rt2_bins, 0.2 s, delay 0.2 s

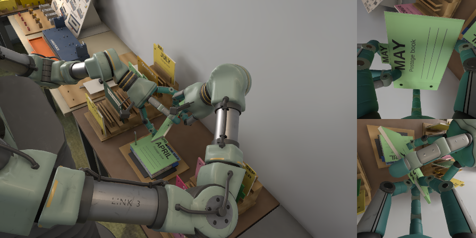R 518 -84 271, -7 57 -82, 52 72 46, 1, tips 0 -7 144, 11 6 146, -5 1 145. L 498 -62 237, 45 -72 -52, -55 24 -80, 142, tips 0 81 146, 69 -40 146, -68 -39 146. Base. Camera 137 -542 870, 43 53 -73, 81 -58 5

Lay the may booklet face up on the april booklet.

0 128 128 128 128 128 128 209 128 128 128 128 128 128 128 128 128 128 128 128 128 128 128 36 128 128 128 126 129 128 129 129 129 128 128 128
